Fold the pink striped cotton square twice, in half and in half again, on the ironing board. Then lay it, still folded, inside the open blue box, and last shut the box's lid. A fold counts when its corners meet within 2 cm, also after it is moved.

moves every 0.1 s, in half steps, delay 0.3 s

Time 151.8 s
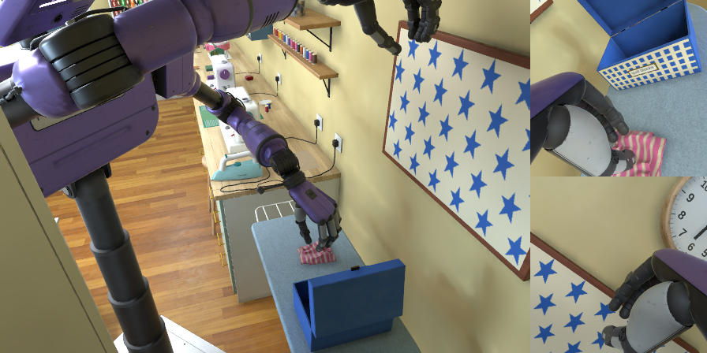C533 R584557491551585512583447520031t526554718i537610719m507610719r478611713l452614691e423534398 L531747513506600496429507571022t526444718i537395720m507395720r478394713l451389691e442656648

L475508514496514496500
L479510512496512498500t501492498i500504499m500503499
L485512509498512498500t500498500i500501500m500501500
L490512507498512498500t500494498i500503499m500502499
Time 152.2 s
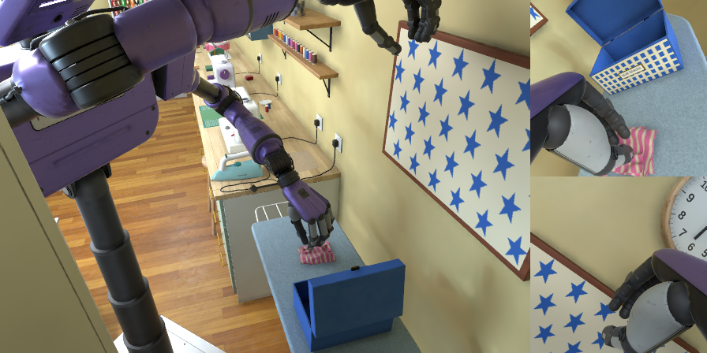C533 R584557491551585512583447520031t526554718i537610719m507610719r478611713l452614691e423534398 L526749515511599491439513578011t526438718i537400719m507400719r478400713l451396691e440649655

L492510505496510500500t499503501i500498500m500499500
L492510505496510500500
L492508505498510500500
L492508505498508500500
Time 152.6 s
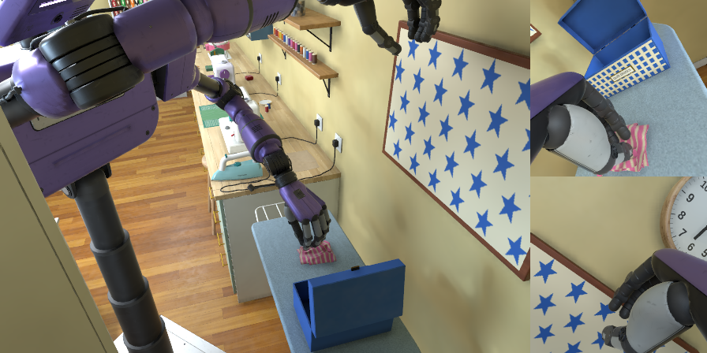C533 R584557491551585512583447520031t526554718i537610719m507610719r478611713l452614691e423534398 L523752516512599488447517583003t527432716i537403719m507402719r478400713l451396691e443643657

L494508502496506500500
L494512502498504500500
L494514502
L496514502500502498500
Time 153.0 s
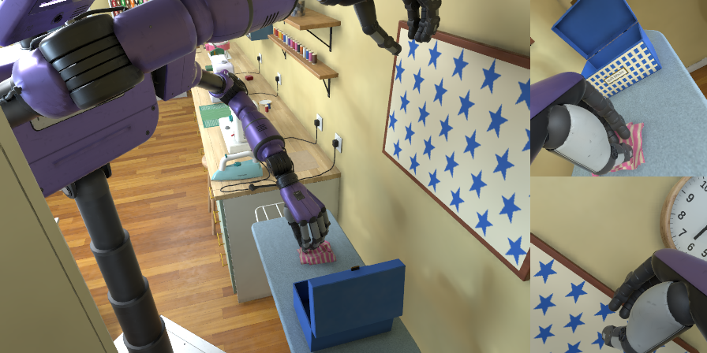C533 R584557491551585512583447520031t526554718i537610719m507610719r478611713l452614691e423534398 L522754516511598485453519586008t526436717i537401719m507401719r478400713l451396691e448638658

L494512502
L494508502498500500500
L490502501
L486502499
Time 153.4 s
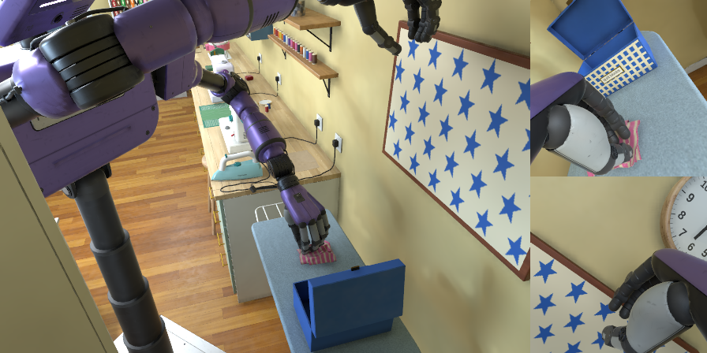C533 R584557491551585512583447520031t526554718i537610719m507610719r478611713l452614691e423534398 L522758517512598484455519587008t526435717i537401719m507401719r478400713l451396691e449639657

L484502497
L482500497t502501501
L482502499
L486502499502498500500
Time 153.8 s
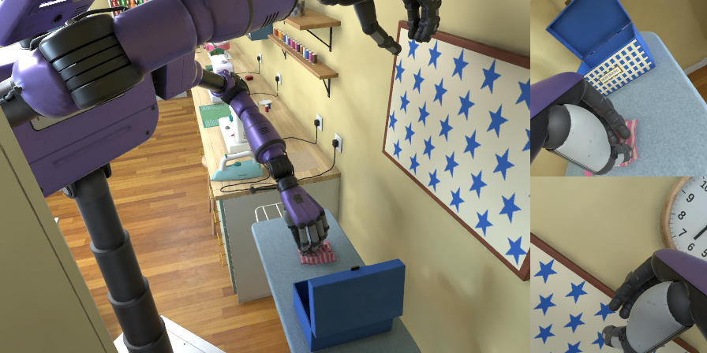C533 R584557491551585512583447520031t526554718i537610719m507610719r478611713l452614691e423534398 L521758516511598484455520587008t525435717i537401719m507401719r478400713l451396691e448639657

L490502497510498505500
L496504494517500511500t502503500
L499504492521500512500t502504501
L500504494521500510500
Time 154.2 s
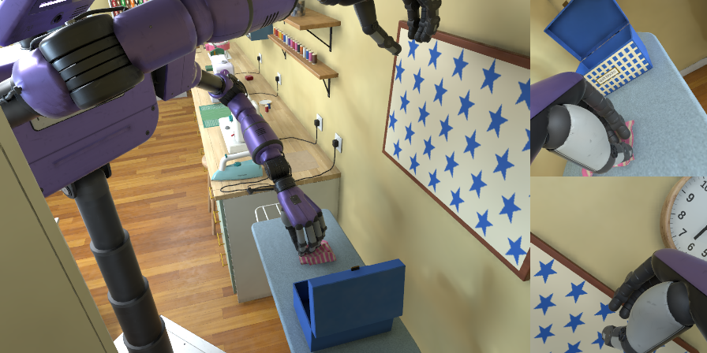C533 R583557491551585512583447520031t526554718i537610719m507610719r478611713l452614691e423534398 L518759516511598485454518587006t525433717i537401719m507401719r478400713l451396691e446642656

L498502496515500509500t502505501
L496502500508500505500t502505501
L496502502t501504501i500500501
L496502504500500500500t499500500
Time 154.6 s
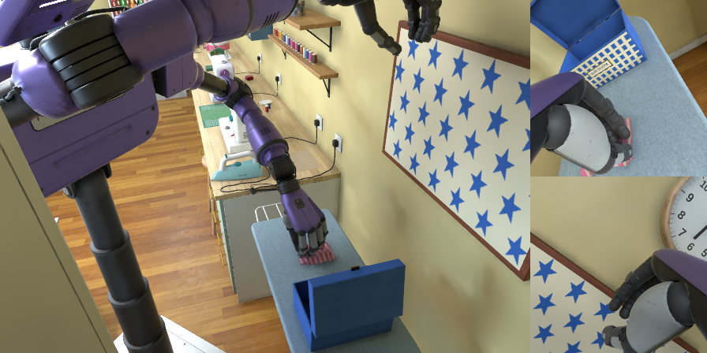C533 R584557490551585512583447520031t526554718i537610719m507610719r478611713l452614691e423534398 L519759515503600502454499589007t526434717i537401719m507401719r478400713l451396691e456644650

Lt499498500
hold
Li500499500
hold
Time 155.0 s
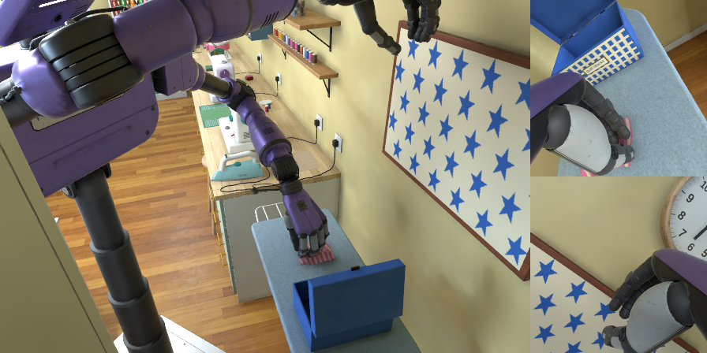C533 R583557491551585512583447520031t526554718i537610719m507610719r478611713l452614691e423534398 L518759515501600505454496589011t527438718i537401720m507401719r478400713l451396691e457644649

L496504504496500498500
L494504506490500495500
L493504509487500493500i501499500
hold
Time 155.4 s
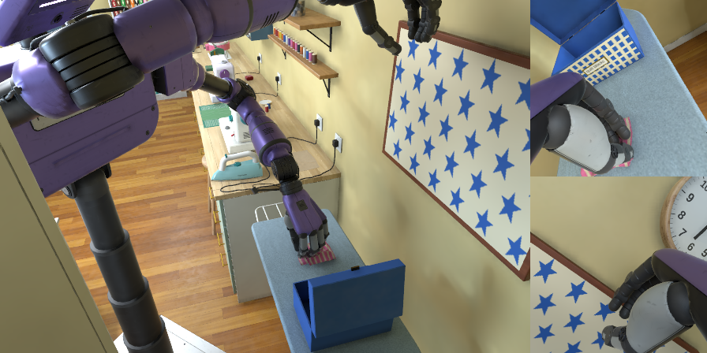C533 R584557491551585512583447520031t526554718i537610719m507610719r478611713l452614691e423534398 L518759515501600504454497589009t527436718i536401719m507401719r478400713l451396691e456644650

hold
hold
Li499500500
L498506504498502498500t500508499i499493500m500493500r500493500l500493500
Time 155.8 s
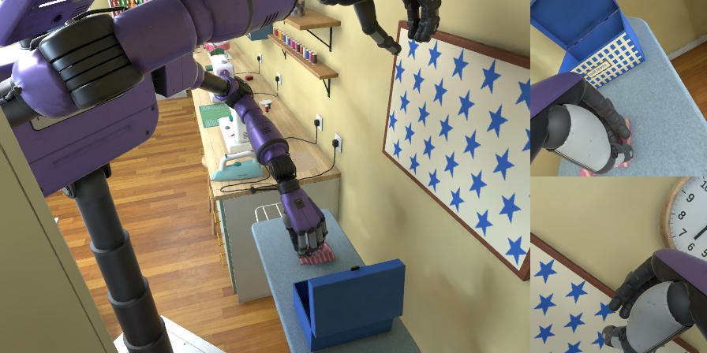C533 R583557491551585512583447520031t526554718i537610719m507610719r478611713l452614691e423534398 L518759515504600498454504589009t526436718i537400719m507401719r478400713l451396691e454642652

L497506508498508498500t500509499
L497506510498512500500t500509500
L499504512500512500500t500509501
L499502512500510500500t499508501
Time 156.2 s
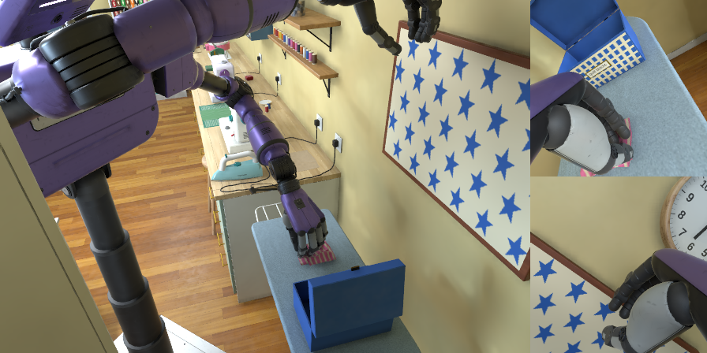C533 R583557491551585512583447520031t526554718i537610719m507610719r478611713l452614691e423534398 L518759515504600498456503590014t526437717i536397719m507397719r478396713l451392691e455641652

Lr500501500l500501500
Lt500496500i500503499m500501500r500505500l500505500
Lt501487498i500507498m500502499
L498496504t502479495i500511497m500505498
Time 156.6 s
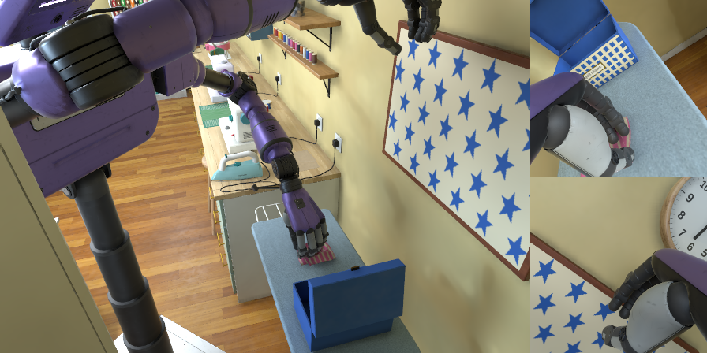C533 R584557490551585512583447520031t526554718i537610719m507610719r478611713l452614691e423534398 L518759517504600499464503593025t527444716i536393719m507394719r478393713l451389691e460636653

L498484502
L504468498t500494498i500503499r500501500l500501500
L512460493500500500500t499504502i500498501m500500501r500502500l500502500
L521462484502502502500t498517506i500490503m500494503r500494500l500495500
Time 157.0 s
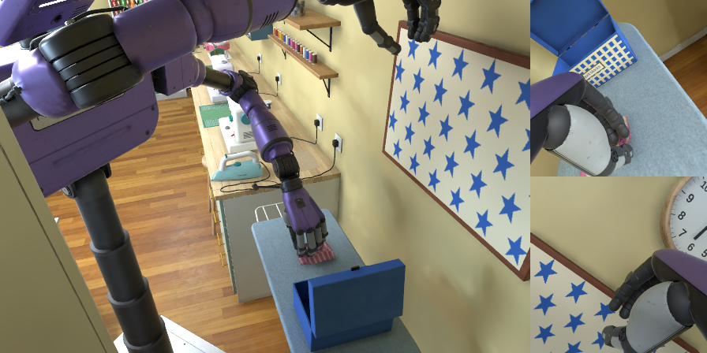C533 R584557491551585512583447520031t526554718i537610719m507610719r478611713l452614691e423534398 L518759517503600498463503593002t528428713i536402717m507398717r478398713l451394691e460635653

L531470480t498516505m500495502
L535476479502502502500m500496501
L531480482i500499500
L521482486500500500500
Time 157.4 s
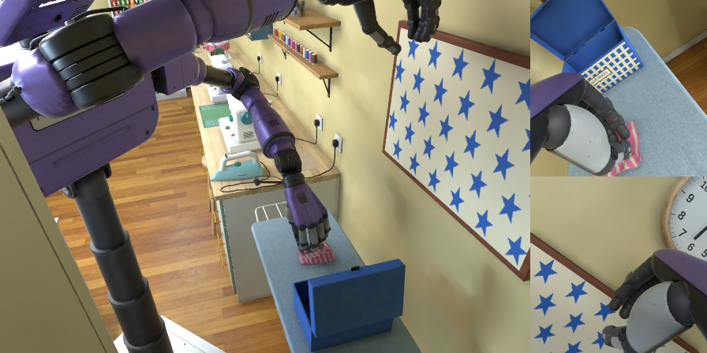C533 R583557491551585512583447520031t526554718i537610719m507610719r478611713l452614691e423534398 L523751514503600499464502593019t526439717i536395719m507394719r478394713l451391691e464633651

hold
hold
L496500502
hold
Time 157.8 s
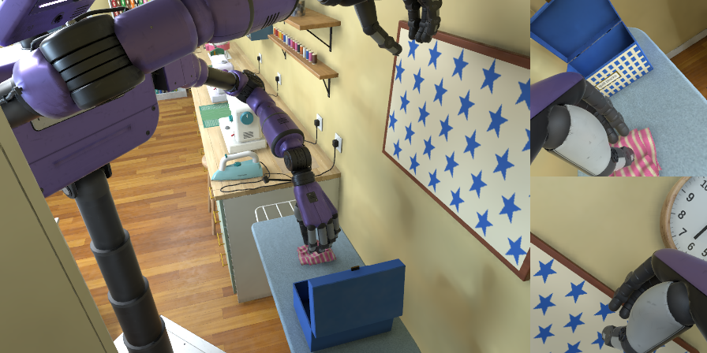C533 R584557491551585512583447520031t526554718i537610719m507610719r478611713l452614691e423534398 L528748511501600501465499594023t526442718i536394719m507393719r478392713l451389691e468635648

L498500502500496500500t500507500i500493500m500493500r500493500l500492500
L498498502500490500500t500516500i500484500m500485500r500486500l501486500
L498498504500482500500t500516500i500484500m500484500r500486500l501485500
L496498504500474498500r500490500l500490500
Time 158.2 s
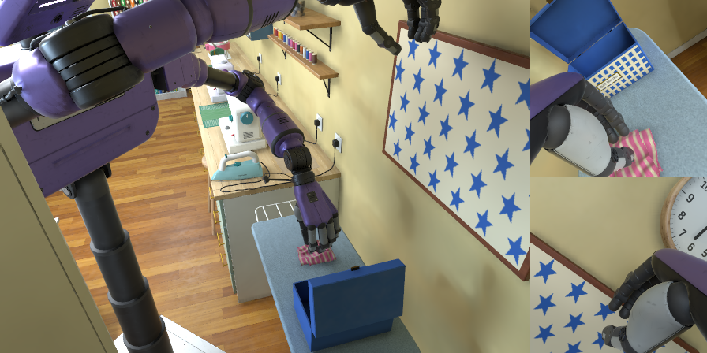C533 R584557491551585512583447520031t526554718i537610719m507610719r478611713l452614691e423534398 L528748511502600500464500593026t526444718i536392719m507392719r478390713l451387691e467635648

L496500504500470498500
L496502504500468498500
L498500504502466498500
L496500504502464498500
